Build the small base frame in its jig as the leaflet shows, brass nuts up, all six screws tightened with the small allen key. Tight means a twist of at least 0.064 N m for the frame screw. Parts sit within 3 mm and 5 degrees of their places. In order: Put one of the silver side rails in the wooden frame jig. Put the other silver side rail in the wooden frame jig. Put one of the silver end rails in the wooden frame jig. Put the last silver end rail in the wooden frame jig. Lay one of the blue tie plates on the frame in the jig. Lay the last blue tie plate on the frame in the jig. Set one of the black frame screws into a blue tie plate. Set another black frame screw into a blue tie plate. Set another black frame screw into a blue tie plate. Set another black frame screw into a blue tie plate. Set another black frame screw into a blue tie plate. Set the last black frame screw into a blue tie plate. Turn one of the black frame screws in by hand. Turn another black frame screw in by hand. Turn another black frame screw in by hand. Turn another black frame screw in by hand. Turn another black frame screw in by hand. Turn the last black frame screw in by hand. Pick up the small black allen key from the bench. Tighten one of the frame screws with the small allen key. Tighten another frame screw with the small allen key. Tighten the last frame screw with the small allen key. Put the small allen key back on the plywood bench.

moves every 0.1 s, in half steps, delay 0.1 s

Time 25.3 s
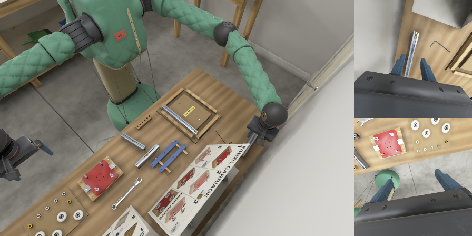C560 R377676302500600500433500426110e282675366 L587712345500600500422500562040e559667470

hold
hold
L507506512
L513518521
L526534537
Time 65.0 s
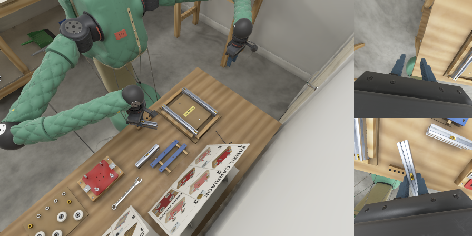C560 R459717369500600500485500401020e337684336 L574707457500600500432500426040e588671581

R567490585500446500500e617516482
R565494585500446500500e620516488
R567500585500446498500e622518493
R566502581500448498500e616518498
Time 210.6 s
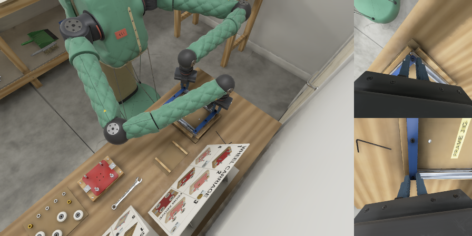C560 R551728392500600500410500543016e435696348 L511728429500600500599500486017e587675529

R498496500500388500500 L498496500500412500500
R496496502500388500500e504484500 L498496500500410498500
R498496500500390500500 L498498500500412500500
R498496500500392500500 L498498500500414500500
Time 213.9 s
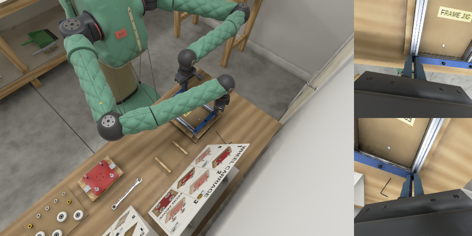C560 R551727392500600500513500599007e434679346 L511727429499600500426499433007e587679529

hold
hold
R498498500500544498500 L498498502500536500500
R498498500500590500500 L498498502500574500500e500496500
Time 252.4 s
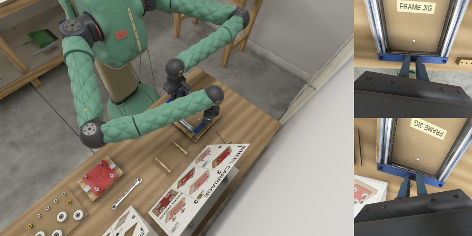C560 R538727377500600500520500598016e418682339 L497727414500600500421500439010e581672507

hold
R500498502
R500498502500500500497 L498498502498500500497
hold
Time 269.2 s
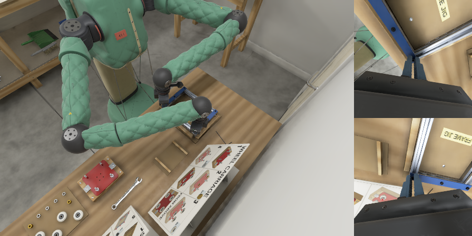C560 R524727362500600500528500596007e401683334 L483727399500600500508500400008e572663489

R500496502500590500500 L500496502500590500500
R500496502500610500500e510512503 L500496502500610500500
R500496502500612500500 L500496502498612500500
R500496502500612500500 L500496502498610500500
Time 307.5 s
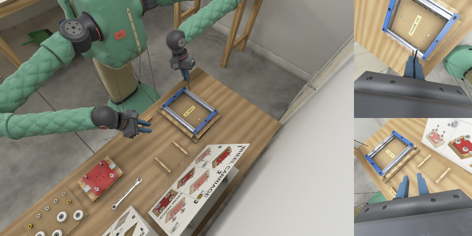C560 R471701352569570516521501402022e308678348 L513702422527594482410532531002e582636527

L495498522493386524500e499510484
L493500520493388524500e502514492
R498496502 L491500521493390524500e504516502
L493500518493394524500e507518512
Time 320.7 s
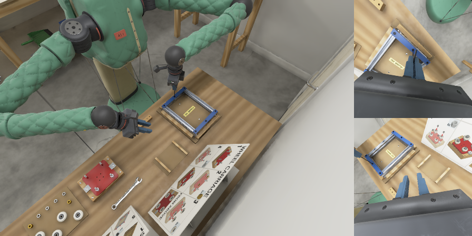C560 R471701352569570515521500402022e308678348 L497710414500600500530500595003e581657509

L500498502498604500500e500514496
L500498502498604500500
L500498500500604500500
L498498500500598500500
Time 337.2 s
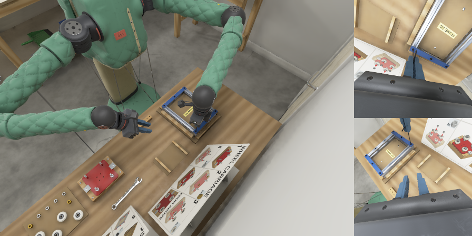C560 R471701352569570515521500402022e308678348 L524710362500600500540500592003e567655482

L500492502
L498490502
L498490504
L500490504
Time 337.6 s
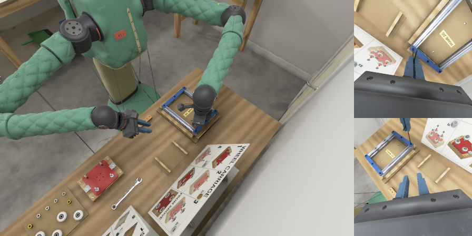C560 R471701352569570515521500402022e308678348 L525709362500600500525500597003e566654482

L500490504498498500500
L500486504498494500500
L500484506500488500500
L504482508500470500500e494492492
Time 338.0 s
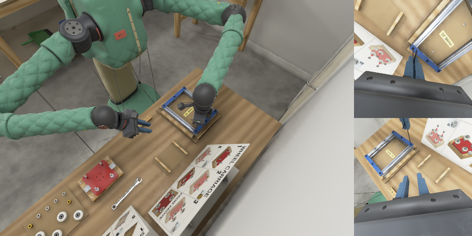C560 R471701352569570515521500402022e308678348 L525707362500600500522500598003e567653483

L507484512500448500500e496490496
L511486515500424500500e500492504
L513492519500406500500e502496506
L515494521500396500500e502490508
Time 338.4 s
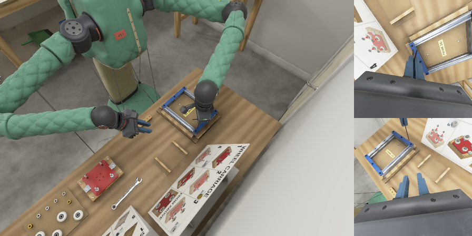C560 R471701352569570515521500402022e307678348 L526705364500600500479500598003e567650484

L515494521500394500500
L513492521500394500500
L513494521498392500500
L515494521498394500500
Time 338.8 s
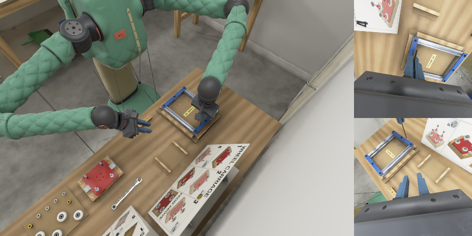C560 R471701352569570515521500402022e307678348 L529704368500600500417500555003e569646489

L515494521500392500500
L513494521500396500500e498484504
L513492521500394500500e498480506
L515492521500392500500e500484508
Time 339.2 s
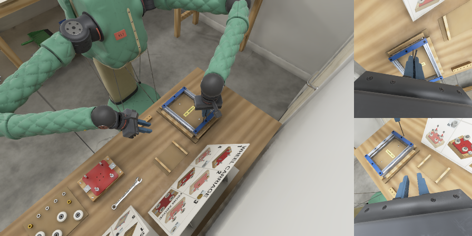C560 R471701352569570515521500402022e307678348 L533704372500600500402500480003e571642493

L515492521500396500500e500486508
L515496519500400500500e498488504
L513498517500412500500e498490502
L507500514500436500500
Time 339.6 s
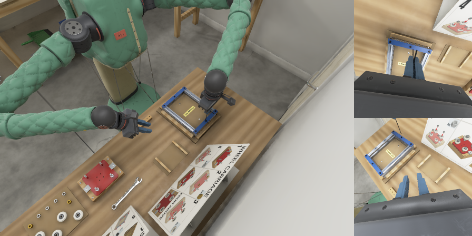C560 R471701352569570515521500402022e307678348 L536703376500600500440500420003e571637497

L505502512500458500500
L502506508500478500500
L502506504
L500504502
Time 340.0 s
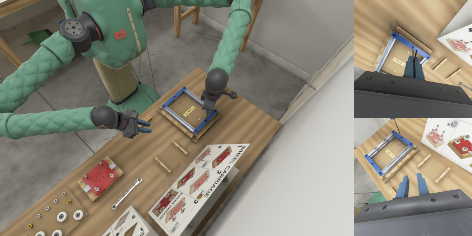C560 R471701352569570515521500402022e307677348 L537704377500600500465500406003e572636499

hold
L498498504
hold
L500498504
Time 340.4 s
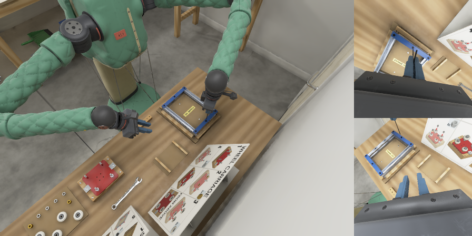C560 R471701352569570515521500402022e307677348 L537705377500600500464500407003e572636499

hold
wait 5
L500504504
L500510504
L500514504
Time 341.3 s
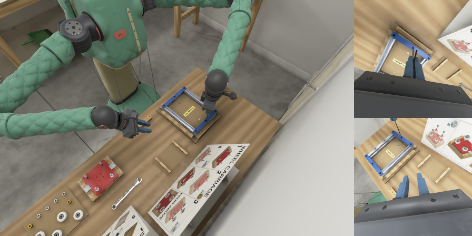C560 R471701352569570515521500402022e307677348 L537706377500600500464500407003e572636499

L500510504
L500508504
L500506502
L500504502
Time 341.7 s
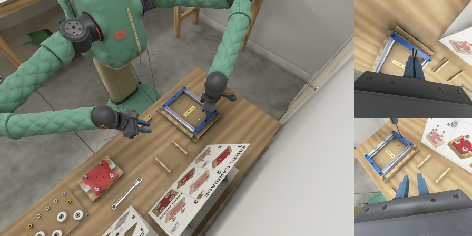C560 R471701352569570515521500402022e307677348 L537709377500600500464500407003e572638499

L500502502
hold
hold
hold
L500498504500542500500
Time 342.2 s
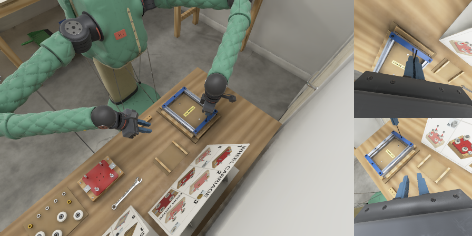C560 R471701352569570515521500402022e307677348 L537710377500600500464500407002e572638498

L500498504500582500500
L500498506498602500500
L500498504498602500500e502526492
L502498504500602500500
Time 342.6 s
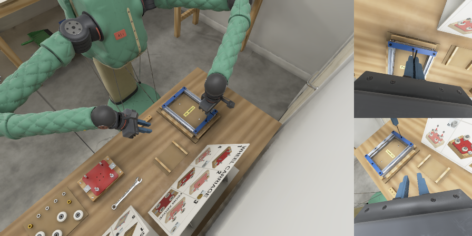C560 R471701352569570515521500402022e307677348 L537710377500600500425500433002e574642499

L502498504500604500500
L502498504500602500500
L502498504498604500500
L502498504498604500500e499520488
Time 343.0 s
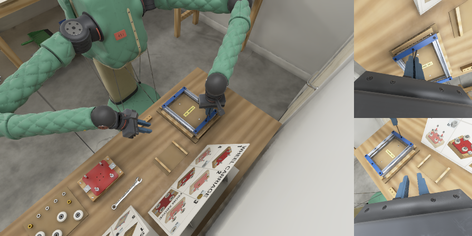C560 R471701352569570515521500402022e307678348 L538710378500600500400500502003e574646499

L502498502500604500500
L502498502500602500500
L502498502500604500500
L502498502498604500500
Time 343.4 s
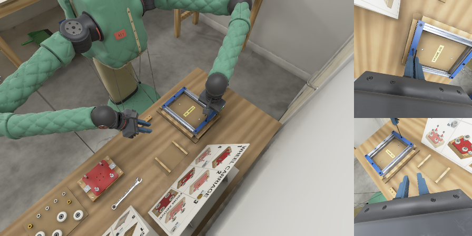C560 R471701352569570515521500402022e307678348 L538710377500600500428500570003e575649499

L502498502498604500500
L502498500498604500500e495514484
L502498500500604500500
L500498500500604500500
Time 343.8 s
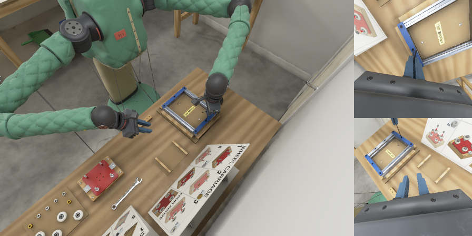C560 R471701352569570515521500402022e307678348 L538710377500600500495500600003e576652499

L500498500498598500500
L500498500498564500500
hold
hold
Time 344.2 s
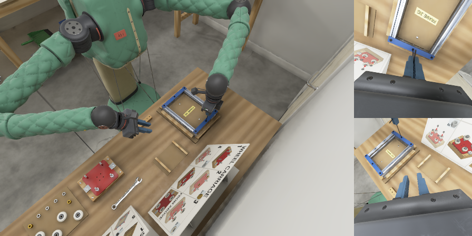C560 R471701352569570515521500402022e308678348 L538710377500600500554500584003e576654498

hold
hold
L500498502498464500500
L500498504498434500500
L500496504500448500500
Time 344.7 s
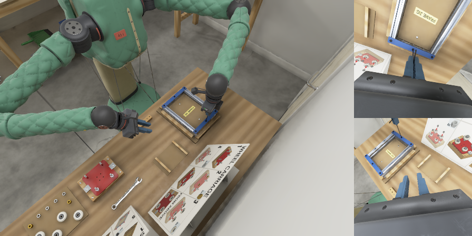C560 R471701352569570515521500402022e308678348 L538710377500600500548500588003e576654498

L500492504500478500500
L500490502
L500490502
L500490504
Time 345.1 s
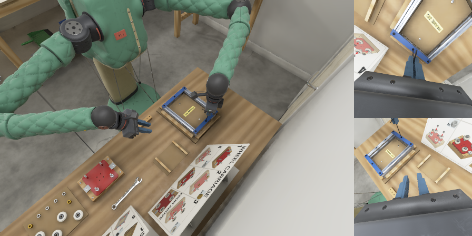C560 R471701352569570515521500402022e307678348 L538709377499600500526500596003e576653499

L498488504
L500486504500496500500
L500482504500488500500
L504482508500468500500
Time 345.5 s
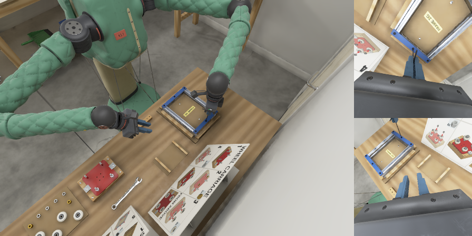C560 R471701352569570515521500402022e307678348 L538708377500600500525500597003e576652499

L507484514500446500500e498488500
L511490517500422500500e500488506
L513492519500406500500e500488506
L515494521500396500500
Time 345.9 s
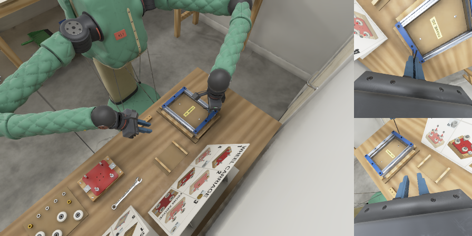C560 R471701352569570515521500402022e307678348 L540705379500600500489500599003e576649501

L515492521500392500500
L515494521500390500500
L515494521500392500500
L513494521500392500500e501484510
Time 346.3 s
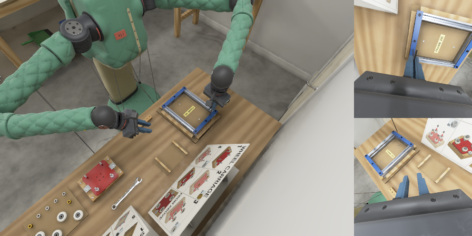C560 R471701352569570515521500402022e307678348 L543704382500600500422500563003e577646505

L513494521500394500500
L513492521500392498500
L515494521500394500500
L515494521500394500500
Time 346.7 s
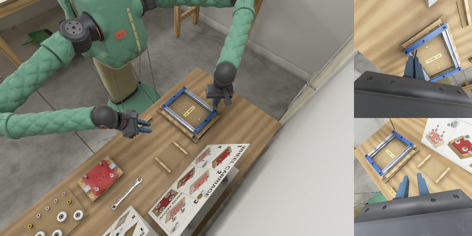C560 R471701352569570515521500402022e307678348 L546704386500600500401500489003e578641509

L515496523500394500500e498484506
L511494519500400500500e496480504
L511494517500410500500
L509500514500434500500
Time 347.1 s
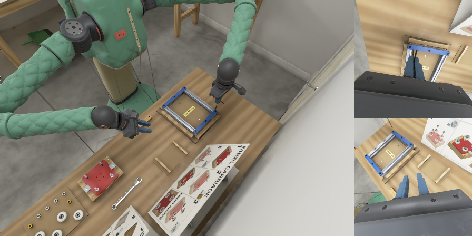C560 R471701352569570515521500402022e307677348 L549703390500600500436500423003e578637514

L507504512500456500500
L502506508500478500500
L500506504
hold
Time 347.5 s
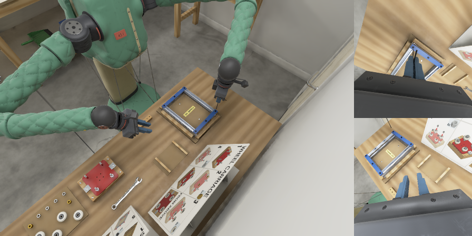C560 R471701352569570515521500402022e307678348 L550704392500600500466500406003e579636516

L500500502
hold
hold
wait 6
L498504504
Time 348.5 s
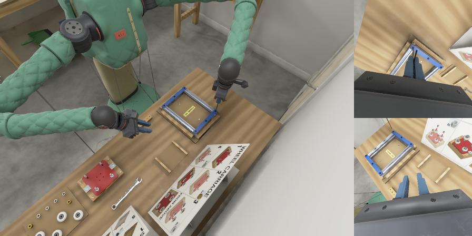C560 R471701352569570515521500402022e307678348 L551705392500600500466500406003e579636515

L500510504
L500514504
L500512502
L500510502
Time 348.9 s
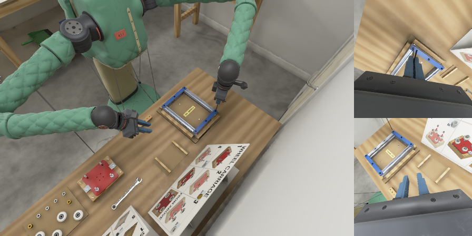C560 R471701352569570515521500402022e307678348 L551708392500600500466500406003e579637515

L500506502
L498504504
L498504504
hold
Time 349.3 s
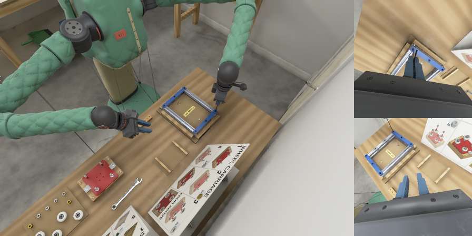C560 R471701352569570515521500402022e307678348 L551709392500600500466500406003e579638515

hold
hold
L500498504500540500500
L500498504500582500500e501522488
L500498504500600500500
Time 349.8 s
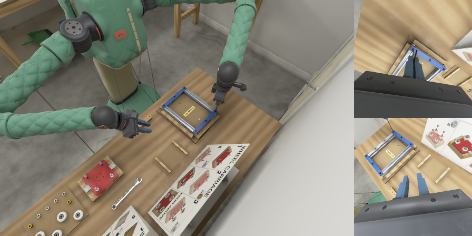C560 R471701352569570515521500402022e307677348 L551710392500600500456500410003e579639515

L502498504500602500500
L502498504498602500500e504526492
L502498504498602500500
L502498504498600500500
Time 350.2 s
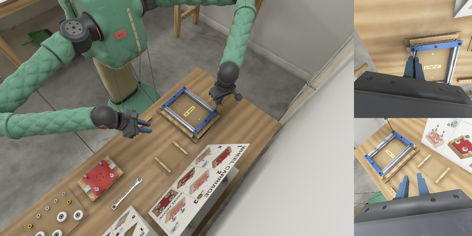C560 R471701352569570515521500402022e307678348 L551710392500600500407500463003e580643515

L502498504500602500500
L502498504500602500500e499518486
L502498502500602500500
L502498502498604500500
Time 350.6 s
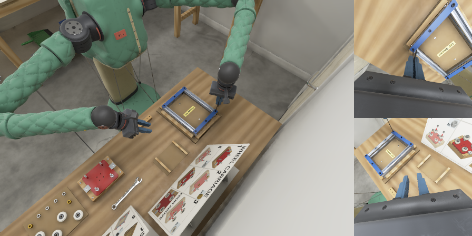C560 R471701352569570515521500402022e307678348 L551710392500600500406500534003e581646516

L502498502498604500500
L502498502498604500500e499520486
L502498502500602500500
L500498502500602500500
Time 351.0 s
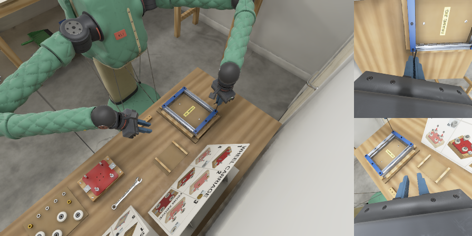C560 R471701352569570515521500402022e307678348 L552710392500600500455500589003e582650516

L500498502498604500500
L500498500498602500500e499518490
L500498500498596500500
L500498502498564500500
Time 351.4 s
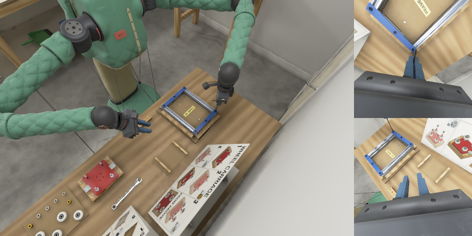C560 R471701352569570515521500402022e307678348 L552710392500600500526500596003e582652515

hold
hold
hold
hold
L502498502500466500500
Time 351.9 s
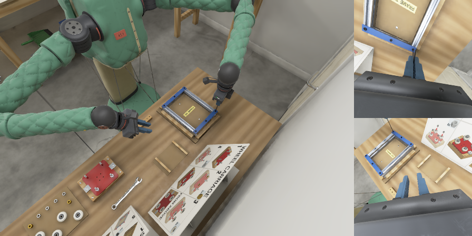C560 R471701352569570515521500402022e307678348 L551710392500600500552500586003e582653515

L502498504500438500500
L500496504498450500500
L500492504498480500500
L500490502e495494488
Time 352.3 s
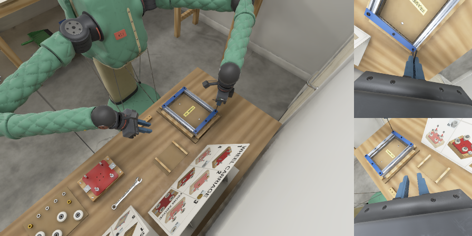C560 R471701352569570515521500402022e307678348 L552710392500600500525500597003e582653515

L500490502e495494488
L498488502
L498486504
L496478506498504500500
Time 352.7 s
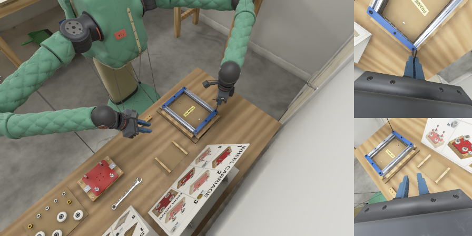C560 R471701352569570515521500402022e307678348 L552708392500600500523500597003e582651515

R500496504 L488472509494508502500
R503496514 L471468514486520507500
R507496526 L451472523479534513500
R516498545 L432478532469550520500
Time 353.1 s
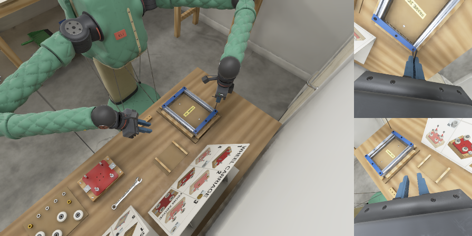C560 R471701353569570515521500402022e308678348 L549704393498600495530505595003e583650519

R524498565 L418482538463560524500
R530498580 L412488541463562528500
R535500590 L404492543466564532500e515582547
R535500592 L404498545470566536500e508586530
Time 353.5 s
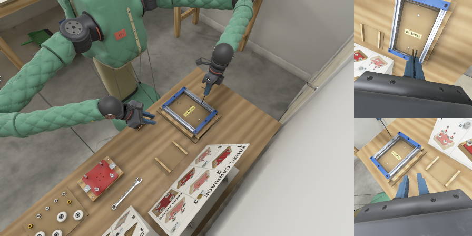C560 R476701365569570515521500402022e313680345 L533700400476594477561533572003e587661532

R533500594 L404500547474564539500e503594518
R531500594 L416502545480558537500e498594504
R533500598 L426502542482550533500e496582500
R535500594 L450502531487534523500e494560492
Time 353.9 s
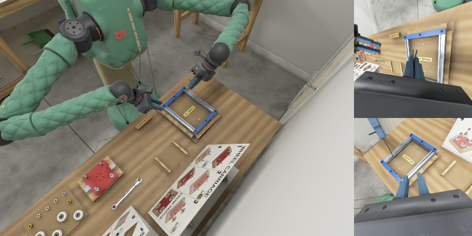C560 R483702384569570515521500402022e326683340 L514700409443579478573561532003e589678538

R535500596 L469502520493520514500e496540492
R531498588498500500500 L486498509498510508500
R524498575e585514485
R517498555
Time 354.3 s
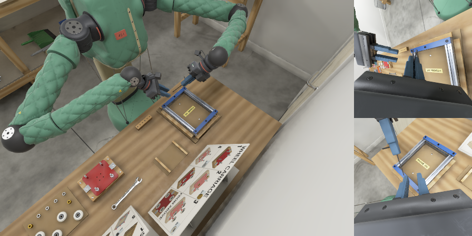C560 R491703403569571515521500402022e345688335 L507701413431571485569571515003e588686538

R510498536 L498498504
R507500518
R506502508
R508506504
